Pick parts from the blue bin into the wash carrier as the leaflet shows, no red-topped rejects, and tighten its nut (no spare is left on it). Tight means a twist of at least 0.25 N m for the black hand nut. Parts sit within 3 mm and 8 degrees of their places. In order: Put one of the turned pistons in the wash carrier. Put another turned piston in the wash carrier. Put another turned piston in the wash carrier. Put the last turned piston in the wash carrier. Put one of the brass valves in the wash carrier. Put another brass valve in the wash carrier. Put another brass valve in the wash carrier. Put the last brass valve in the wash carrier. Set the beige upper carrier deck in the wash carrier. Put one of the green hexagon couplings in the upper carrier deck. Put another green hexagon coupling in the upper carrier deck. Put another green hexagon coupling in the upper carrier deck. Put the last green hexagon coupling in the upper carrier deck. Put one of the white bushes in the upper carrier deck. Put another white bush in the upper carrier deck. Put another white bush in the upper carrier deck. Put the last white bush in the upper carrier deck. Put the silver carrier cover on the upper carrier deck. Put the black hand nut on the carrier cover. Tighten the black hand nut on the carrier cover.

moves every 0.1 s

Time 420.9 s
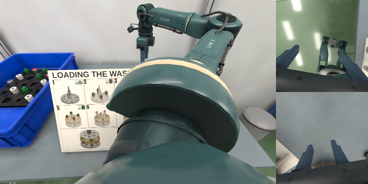C542 R509579400500600500535500594044e561528345 L407519201500600500530500595110e439485137 E428542

B564520522
B566521523
B567522524
B568522524
B568522524
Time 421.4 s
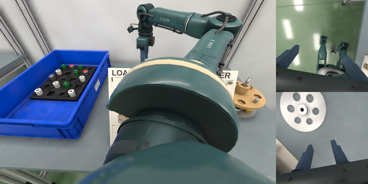C542 R509578400500600500535500594044e561528346 L407519201500600500530500595110e439485137 E428542

B567522524
B565521523
B563520522
B560519521
B557518520
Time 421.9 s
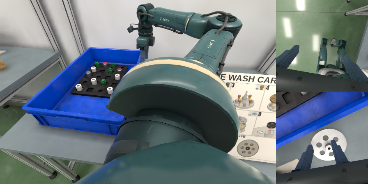C542 R510579400501600500535500594044e561528345 L407519201500600500530500595110e439485137 E428542

B553517518
B548516517
B543514515
B537511513
B531509511
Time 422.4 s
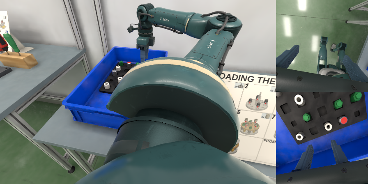C542 R510578400501600500535500594044e561528346 L407520201500600500530500595110e440485137 E428542

B525508509
B519506507
B512504504
B505502502
hold
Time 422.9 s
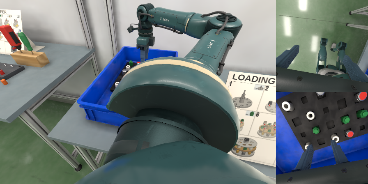C542 R510579400501600500535500594044e561528345 L407519201500600500530500595110e439485137 E428542

hold
hold
hold
hold
R502502508500503500500
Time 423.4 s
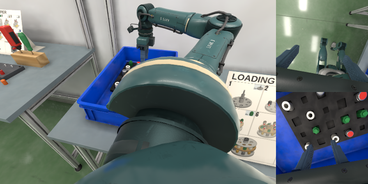C542 R510579400500600500536500593044e561528346 L407519201500600500530500595110e439485137 E428542

R504505518500508500500
R506510531500514500500
R509515542500518500500
R510522546500520500500
R509528545501519500500
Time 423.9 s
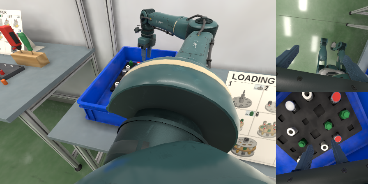C542 R514587420500600499562501579044e550531353 L407519201500600500530500595110e439485137 E428542

R507533533501514500500
R505535520501509500500
R503530511
R501523504
R500513501500501500500
